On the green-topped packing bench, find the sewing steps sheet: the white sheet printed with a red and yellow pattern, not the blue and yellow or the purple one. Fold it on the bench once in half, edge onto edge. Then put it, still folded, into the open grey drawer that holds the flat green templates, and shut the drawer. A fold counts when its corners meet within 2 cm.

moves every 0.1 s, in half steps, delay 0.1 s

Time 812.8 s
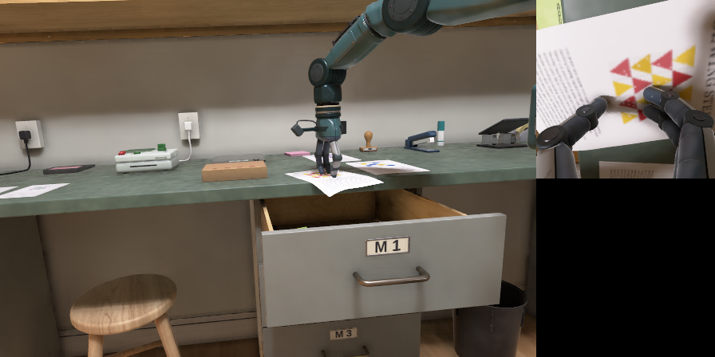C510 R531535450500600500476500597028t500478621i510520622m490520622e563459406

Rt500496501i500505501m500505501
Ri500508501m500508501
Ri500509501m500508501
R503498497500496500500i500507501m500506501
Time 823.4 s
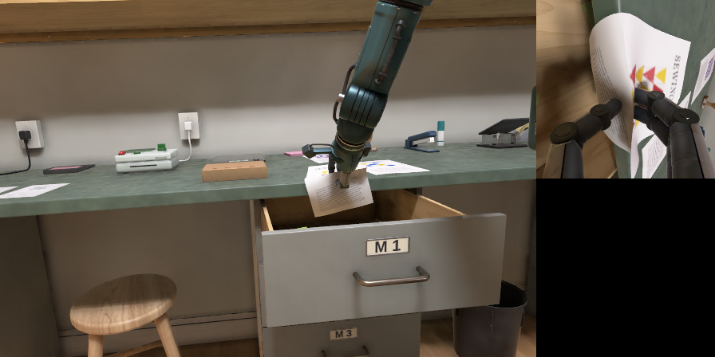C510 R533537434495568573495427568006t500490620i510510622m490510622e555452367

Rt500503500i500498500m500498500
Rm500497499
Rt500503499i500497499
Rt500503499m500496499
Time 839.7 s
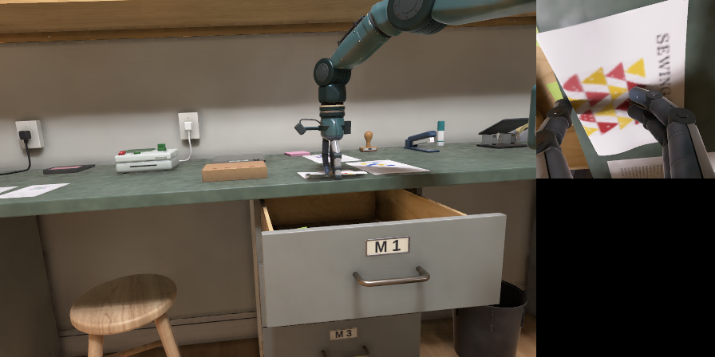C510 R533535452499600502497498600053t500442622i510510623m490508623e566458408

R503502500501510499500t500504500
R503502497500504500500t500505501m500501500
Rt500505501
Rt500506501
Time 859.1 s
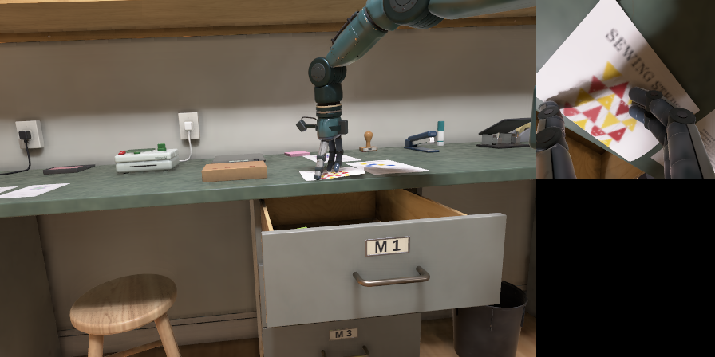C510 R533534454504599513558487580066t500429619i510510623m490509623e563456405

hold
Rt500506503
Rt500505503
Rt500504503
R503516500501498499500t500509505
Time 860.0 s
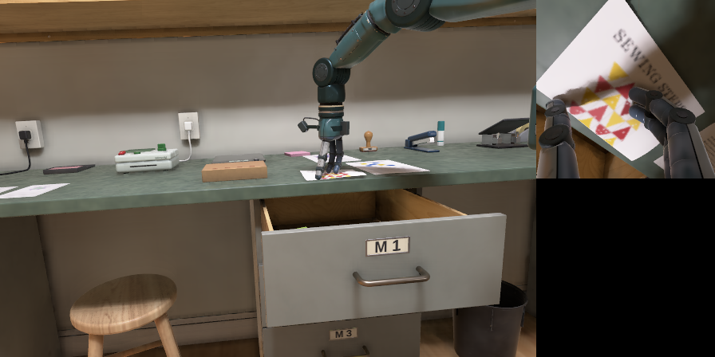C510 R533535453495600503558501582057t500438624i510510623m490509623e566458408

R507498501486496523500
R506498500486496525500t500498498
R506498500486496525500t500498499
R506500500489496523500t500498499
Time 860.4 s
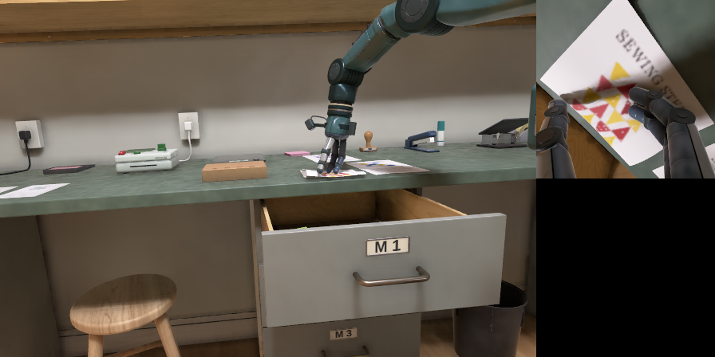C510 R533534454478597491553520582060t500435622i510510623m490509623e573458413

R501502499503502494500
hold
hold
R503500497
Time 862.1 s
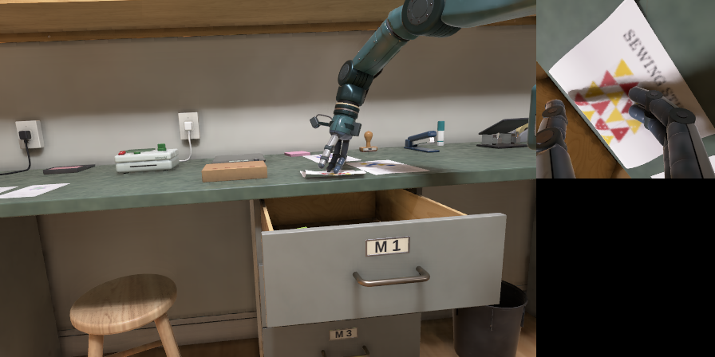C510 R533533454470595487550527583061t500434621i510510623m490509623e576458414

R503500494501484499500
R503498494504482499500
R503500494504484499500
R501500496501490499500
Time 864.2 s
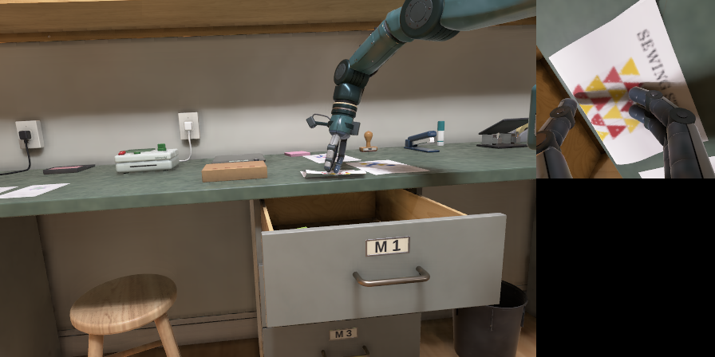C510 R533533453475596486536523590049t500446622i510510623m490509623e575460414

R499502496513502485500
R499504496517502480500
R500504494517502477500
R500504494518504479500
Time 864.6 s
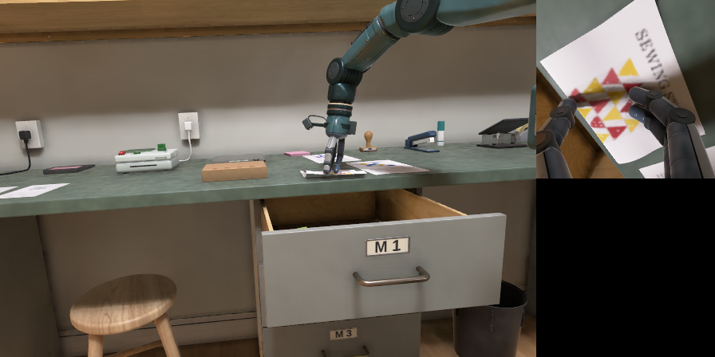C510 R533534453486599494540511591049t500446622i510510623m490509623e570458411

R500508494521504482500
R500508494521502485500
R500510494518500490500
R501516496514500492500t500499500
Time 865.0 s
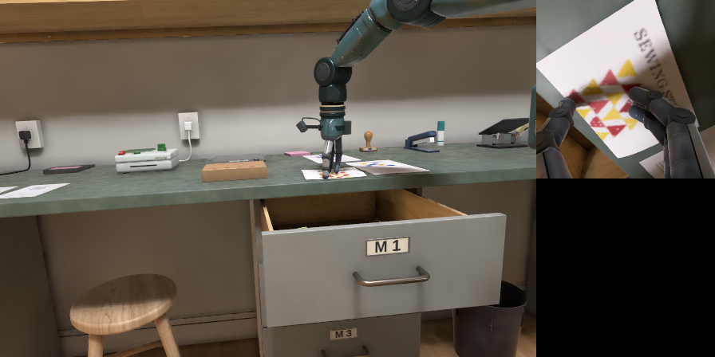C510 R533534453500600509542492590050t500445622i510510623m490509623e565454406

R503520497510500493500t500495500
Rt500497501
Rt500499502
R501522496504500496500t500499502
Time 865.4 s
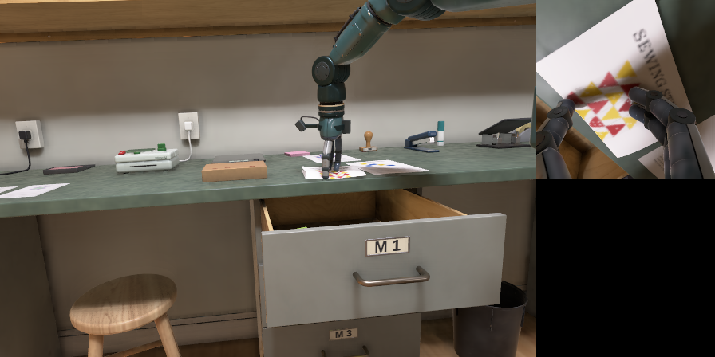C510 R533533453501599515542486590051t500444622i510510623m490509623e564453405

Rt500497501
Rt500493499
Rt500490497
Rt500490495
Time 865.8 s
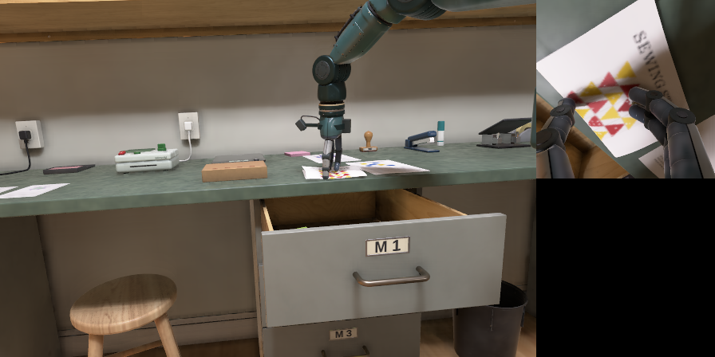C510 R533533453501599514542487590052t500443624i510510623m490509623e564452405

Rt500494495
Rt500502497
Rt500511501
Rt500519505
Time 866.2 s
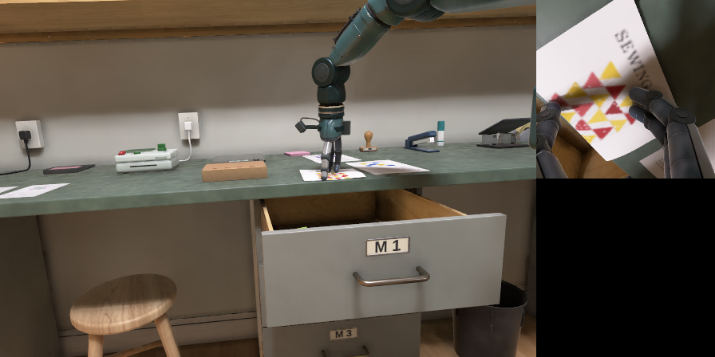C510 R533534452502599514542487590062t500433616i510510623m490509623e564453404

Rt500522508
Rt500514508
R506514506499500499500t500512507
R507514507494500500500t500513507
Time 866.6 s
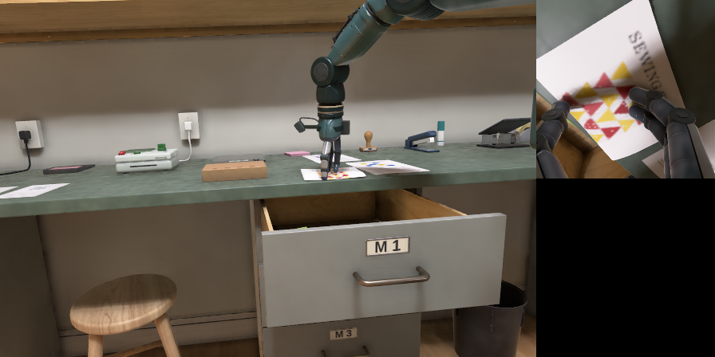C510 R532534452502599514541487590055t500441620i510510623m490509623e563453404

R507512507492500503500
R507508507489496506500t500513506
R506508506494488503500t500508502
R504506501500482500500t500501499
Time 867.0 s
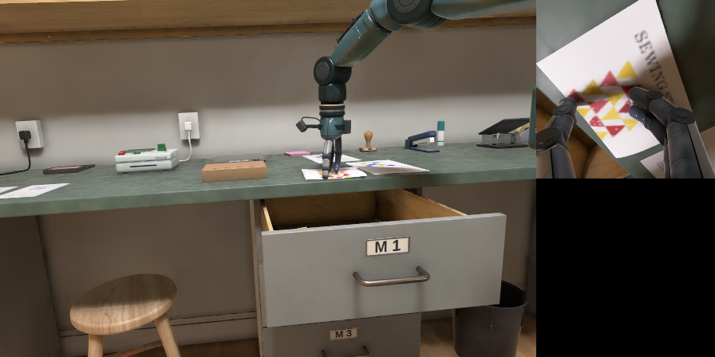C510 R533534453497600504541497591049t500446625i510510623m490509623e566456407

R504506499501484499500t500499497
R503506497503488497500t500498497
hold
hold
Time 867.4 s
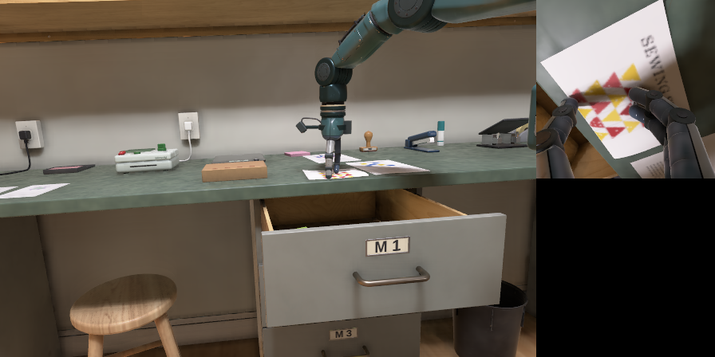C510 R533534453498600504531497595049t500446623i510510623m490509623e566457408

R503502497501498501500
hold
hold
R503500500496500504500
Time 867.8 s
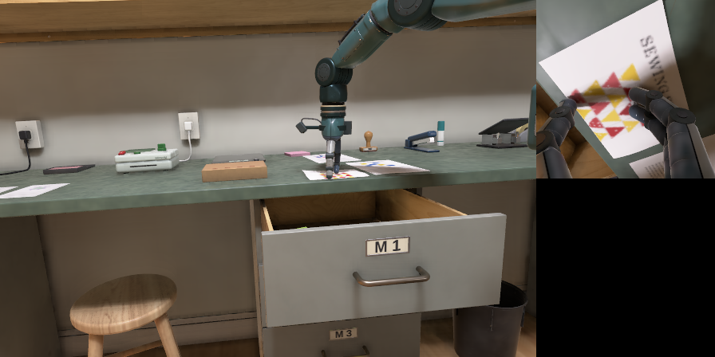C510 R533535453497600504529497596049t500446622i510510623m490509623e567456408

R503500500491500508500
R504498501487498513500
R506498500483496517500
R506498500482496518500
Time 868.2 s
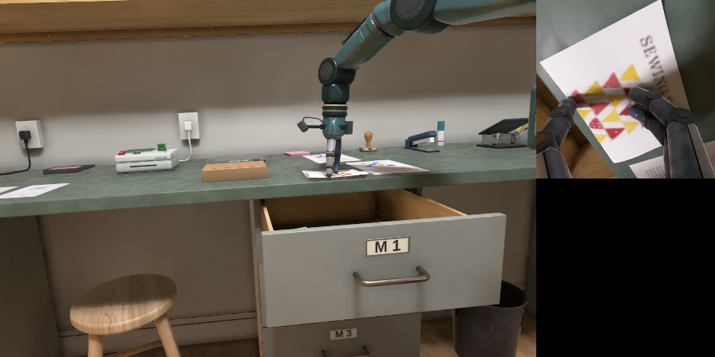C510 R533534453490599496528507596049t500446622i510510623m490509623e570459411

R506498500482498518500
R504500499484498515500
R503500497501500499500
hold
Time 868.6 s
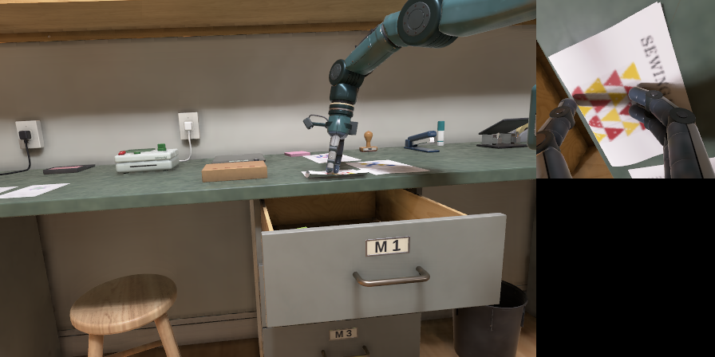C510 R534534453479597484525521595049t500446622i510510623m490509623e574464414

hold
hold
hold
hold
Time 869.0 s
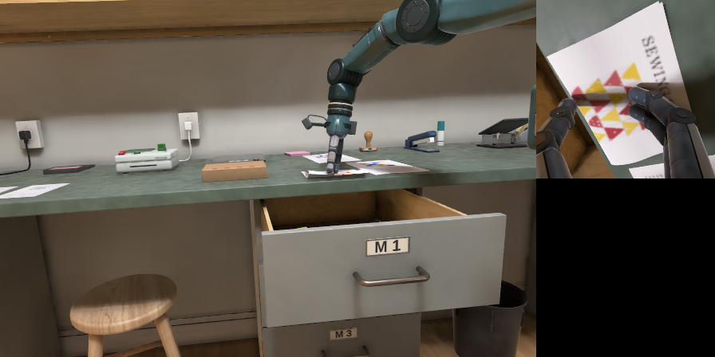C510 R533534453482598488526517595049t500446622i510510623m490509623e573462413

R501500499496500504500
R501500499494500508500
R503502497494500508500
R504502499493500507500
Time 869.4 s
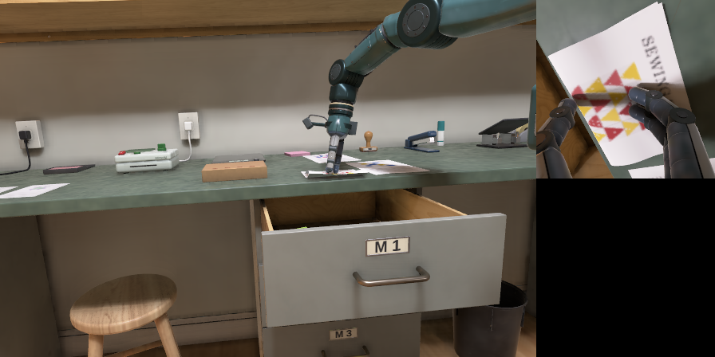C510 R533534454479597485525520595049t500446622i510510623m490509623e574464414

hold
hold
hold
hold
R501498496503496497500
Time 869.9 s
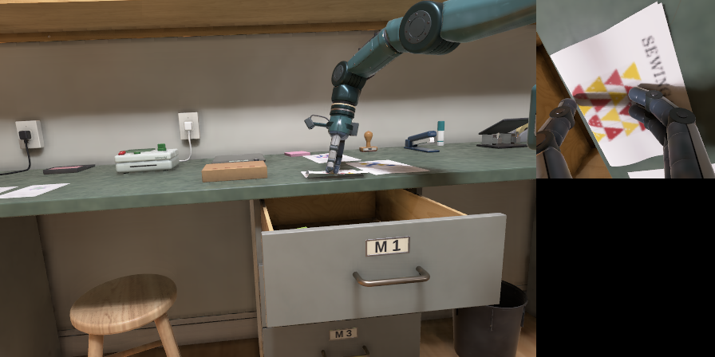C510 R533534454477596482525524594049t500446622i510510623m490509623e575466415

R501494496509490492500
R501490493513486487500
R501488493514482486500
R501490493514478486500
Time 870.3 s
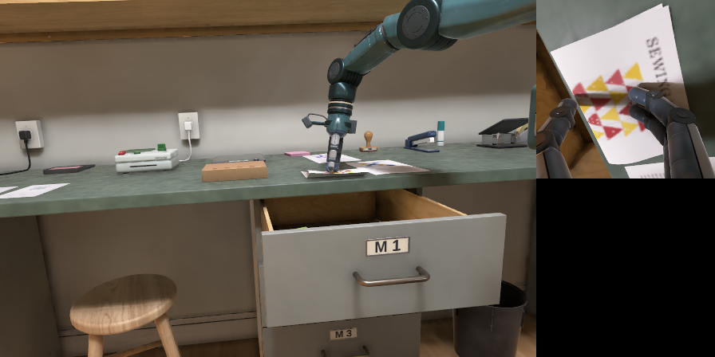C510 R533532453485598487518516597049t500446622i510510623m490509623e572462413

R501494493514476489500
R504494493514476489500
R504494493513476490500
R503496494511480492500
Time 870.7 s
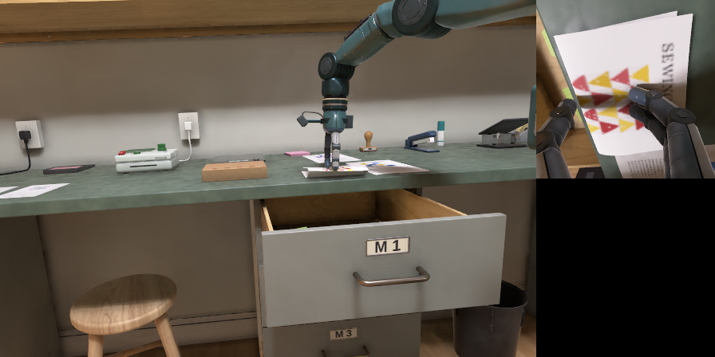C510 R534531453495600496501504600049t500446622i510510623m490509623e569457410

R504496496507486493500
hold
hold
hold
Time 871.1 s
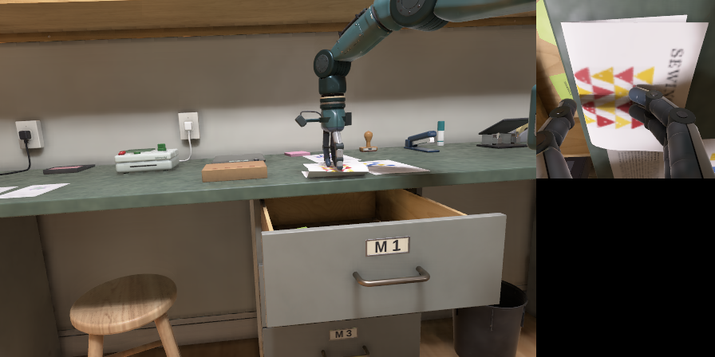C510 R534530452500600500492500600049t500446622i510510623m490509623e568456409

hold
R501502501503502500500
R501502504503504500500
R503502506501506501500
R503506508501506501500
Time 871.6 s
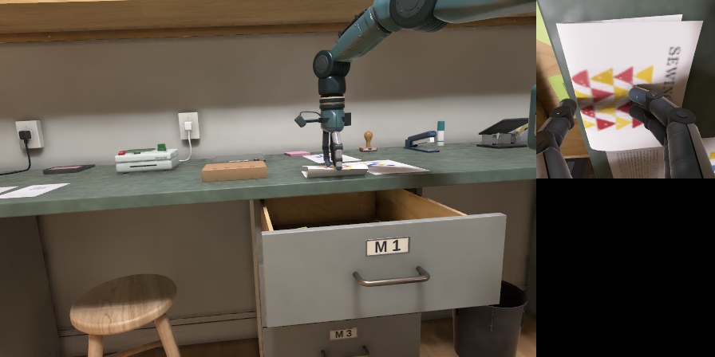C510 R534530453500600501494499600049t500446622i510510623m490509623e568457409

R503512506
R501514499
R503514497
R503514497
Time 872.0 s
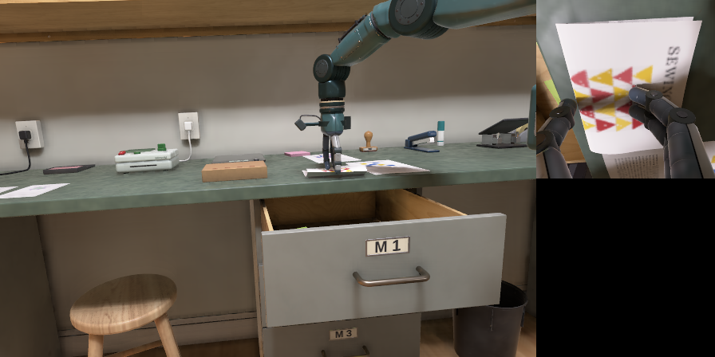C510 R534533454499600501497499600049t500446622i510510623m490509623e567460409

R503512497
R503510497
hold
hold
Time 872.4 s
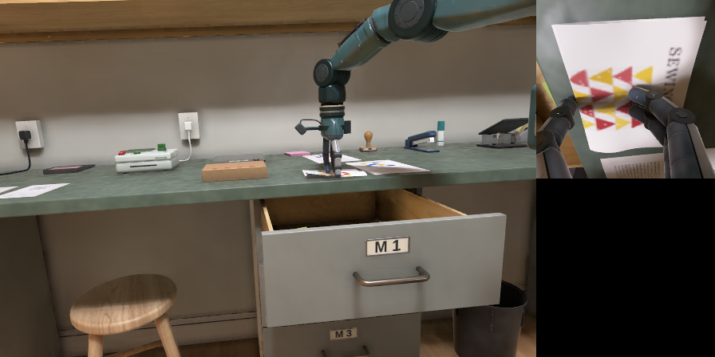C510 R534535455499600501497499600049t500446622i510509623m490509623e567461410

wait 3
R501502490500498500500
R502502479500496500500
R503502469500494500500
R502502465499492501500
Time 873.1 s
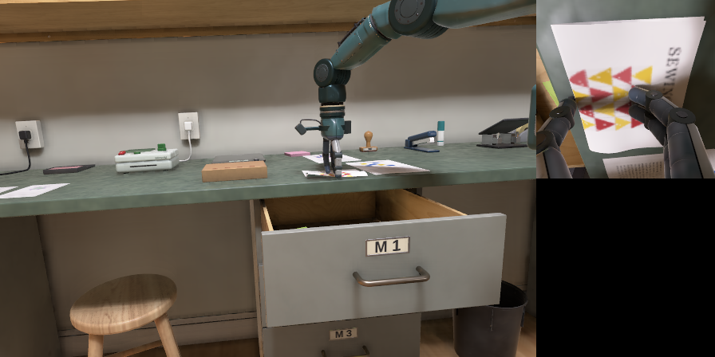C510 R534535453499600501495499600049t500446622i510510623m490509623e567458409

R503502469497492506500
R504502476497496511500
R506500486496498521500
R506500494496498527500
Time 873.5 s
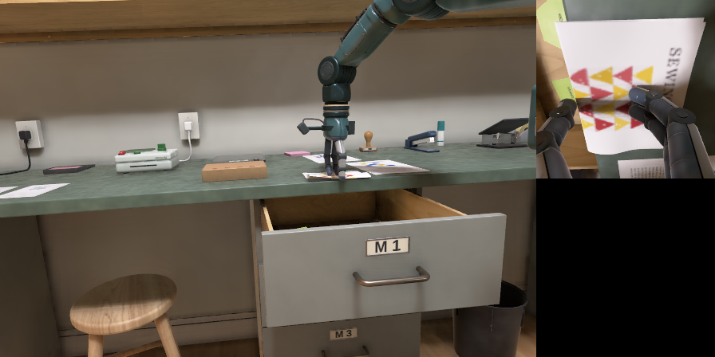C510 R534535446495600500490499600049t500446622i510510623m490509623e568451407

R506500500497500523500
R504500499497500517500
R504500499499500510500
R501500499501500496500
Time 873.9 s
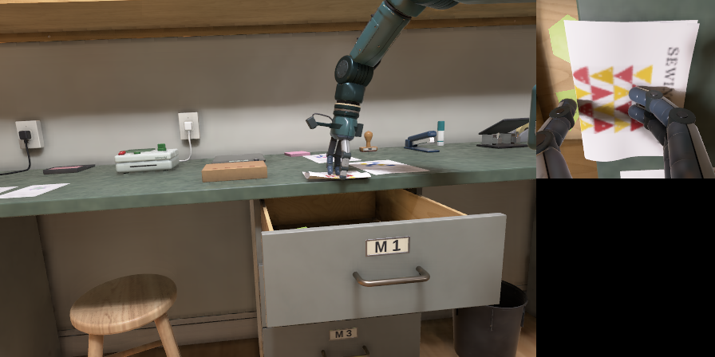C510 R534534446479598498490500599049t500446622i510510623m490508623e574447409

hold
hold
hold
hold
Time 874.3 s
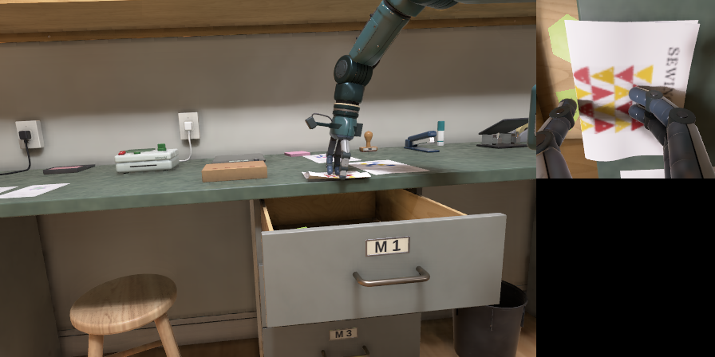C510 R534534446481598498490500599049t500446622i510510623m490509623e573447408

R501502499500500503500
R501502499499500504500
R504502499499500504500
R504502499499500504500
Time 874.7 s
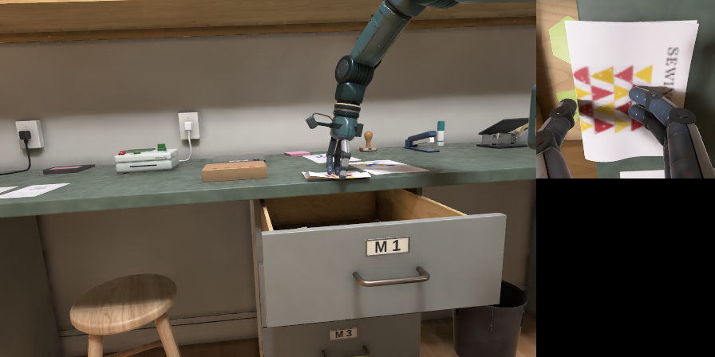C510 R534534446479598498490500599049t500446622i510510623m490509623e574447409

hold
hold
hold
Rt500495500i500511500
hold
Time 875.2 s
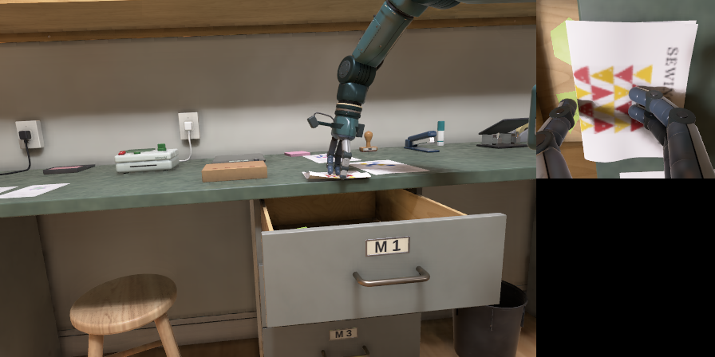C510 R534534446478597497490500599050t500445622i510510623m490509623e574447409

Rt500495500
Rt500496500
hold
Rt500499500
hold
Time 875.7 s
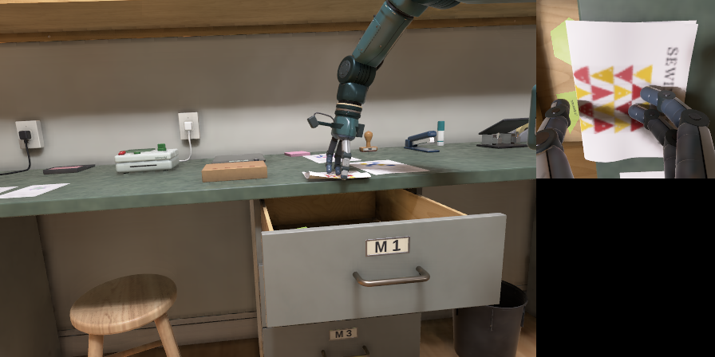C510 R534534446478597497490500599062t500439622i510521623m490509623e574447409

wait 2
R500502497500500494500
R500502497501500487500
R499504499504500479500
R497504497504500473500
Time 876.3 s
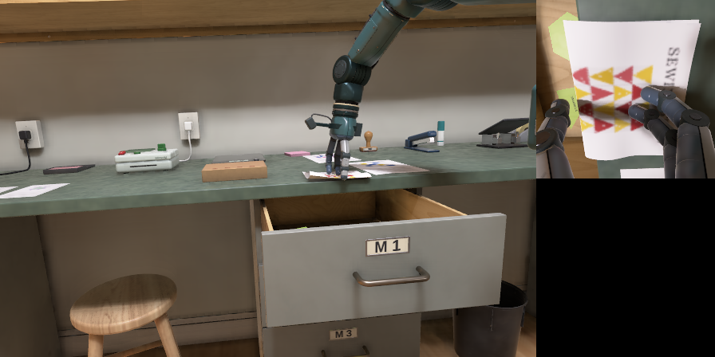C510 R534534446484599498490501599062t500439622i510521623m490509623e573447409

R497502497503500472500
R497502500503500472500
R499500499504500470500
R497500497504500470500
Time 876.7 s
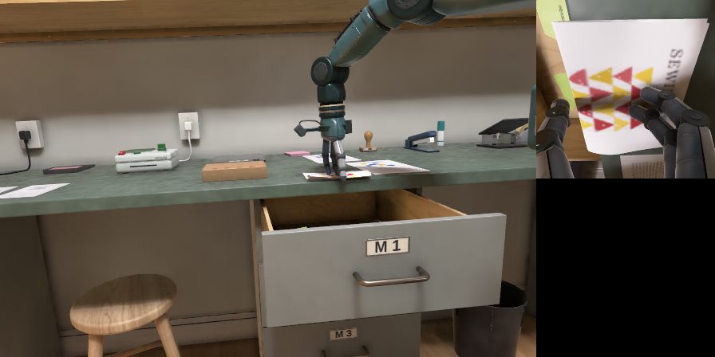C510 R533535446506600500490501599062t500439622i510520623m490509623e565454406

R497500497503500477500
R500500497501500484500
R503500497501500490500
R504502496
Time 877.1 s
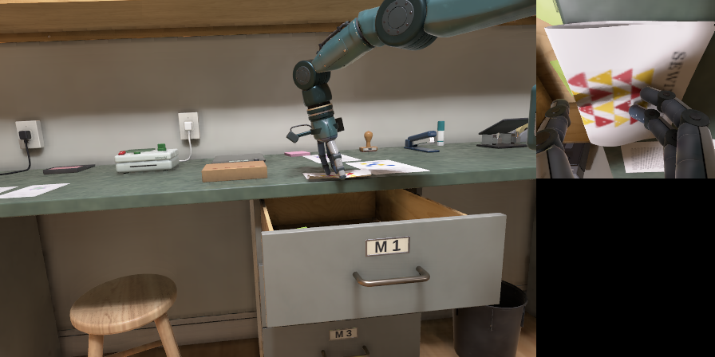C510 R533534446522598502490500599062t500439622i510520623m490509623e560465404

hold
Ri500501500
Ri500502500
Rm500509500
Rm500512500
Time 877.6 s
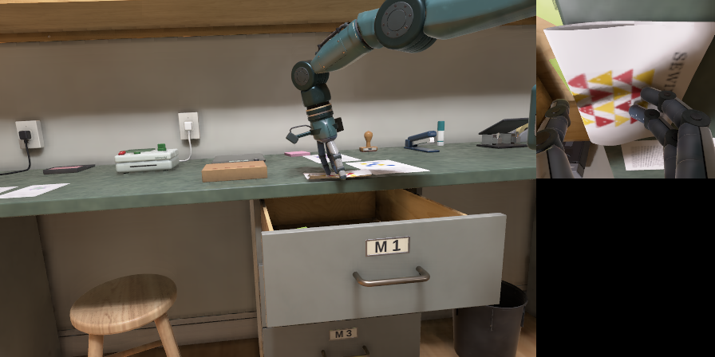C510 R533534446522597502490500599062t500439622i510520623m490509623e559466404

Ri500502501
hold
Ri500502502
hold
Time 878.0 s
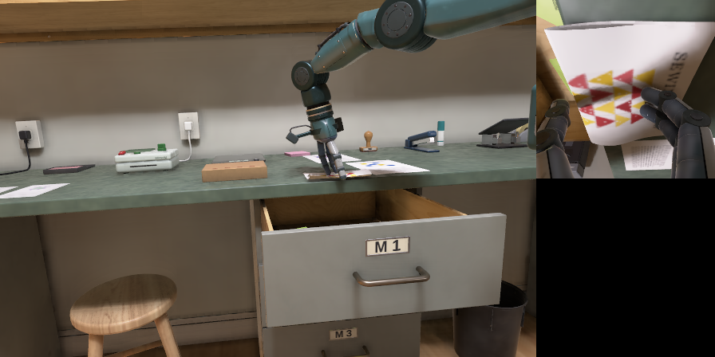C510 R533534446522597502490500599068t500439622i510521623m490521623e559466404

hold
Ri500503501
Ri500503500
hold
Ri500504499
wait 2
Ri500501501
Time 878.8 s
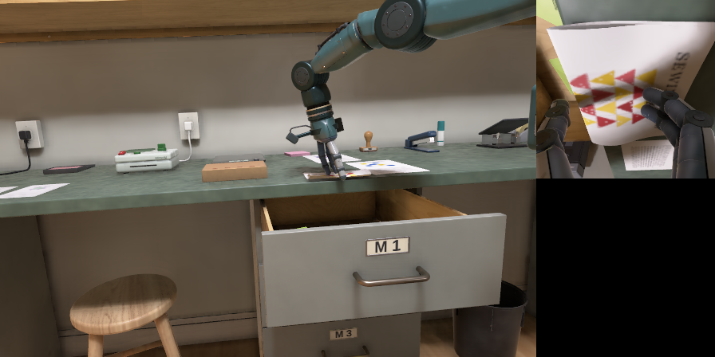C510 R533534446522597502490500599069t500439622i510523622m490521623e559466404

R503500497500500503500i500499501
R503502497499500507500i500496502
R506502497499500513500i500495502
R506504497498500521500i500495501
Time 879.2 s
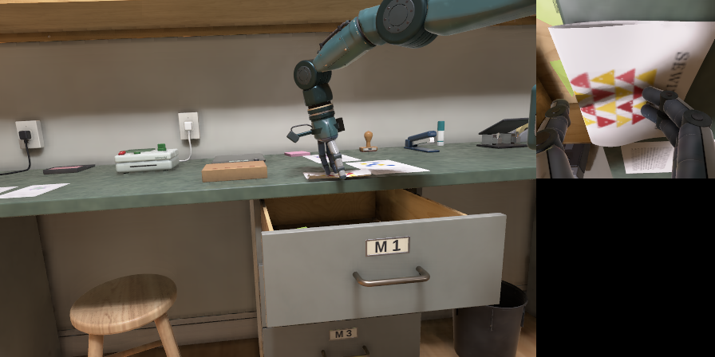C510 R533534446519598502490500599068t500439622i510521623m490521623e560464404

R506506497497500525500i500497500
R506506497497500523500i500501499
R506504497497500517500
Ri500503500
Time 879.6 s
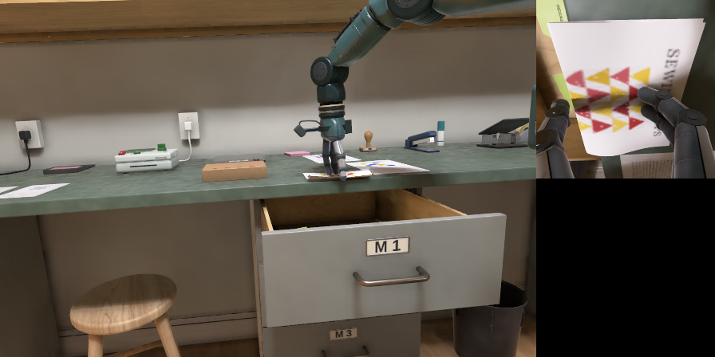C510 R534535446502600500490500600067t500439622i510518623m490521623e565454406

hold
hold
hold
hold
R503500497500504503500
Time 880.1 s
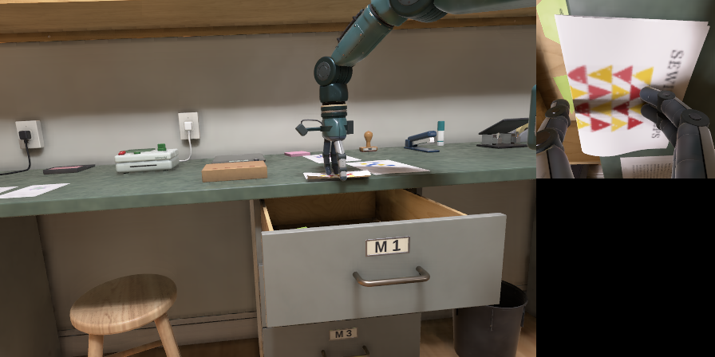C510 R534535446500600500490500599068t500439622i510520623m490521623e566453406

R500498497500508503500
R500500497500512500500
R500502497500512500500
R501504499500508500500
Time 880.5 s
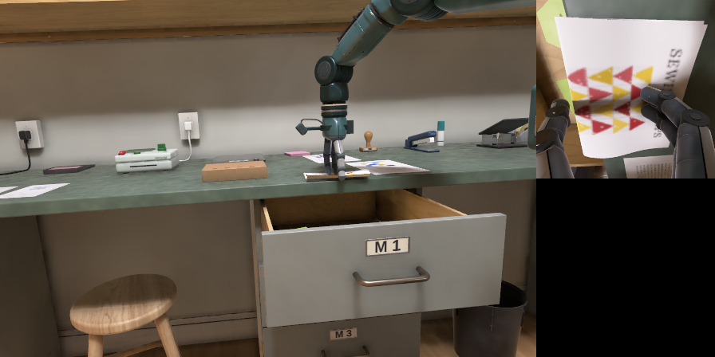C510 R533535446500600500497500600068t500439622i510520623m490521623e566452406

hold
R503504497
hold
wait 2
R503504492500498500500
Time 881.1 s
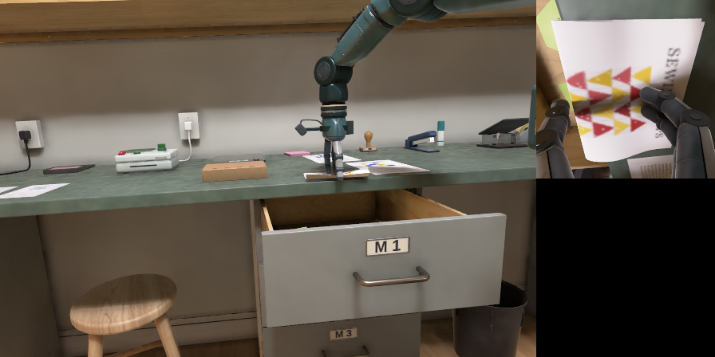C510 R533535446500600500499500600068t500439622i510520623m490521623e566452406

R504504484503494500500
R504506476506492500500
R506506472508490500500
R506506469511490500500
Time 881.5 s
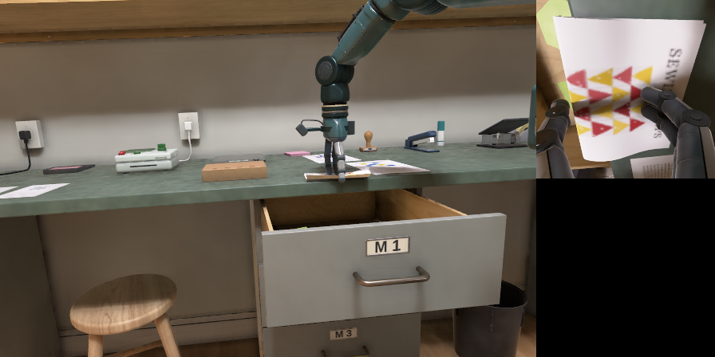C510 R534535444499600503496497600068t500439622i510521623m490521623e566449405

R506508469516492501500
R504508470521494502500
R506508472521498502500
R503508477517500503500
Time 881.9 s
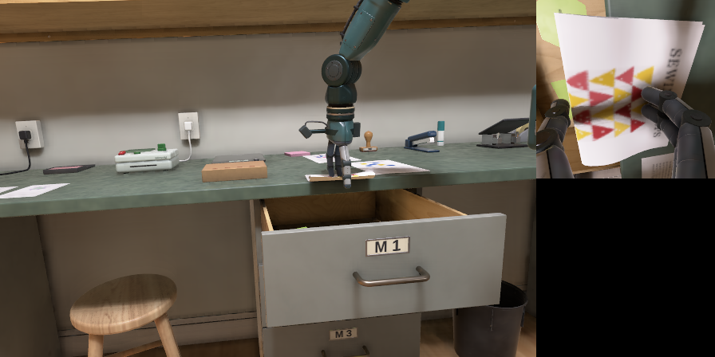C510 R534536438498599515490485598069t500439622i510521623m490521623e565441399

R503508483513500501500
hold
hold
R503504497
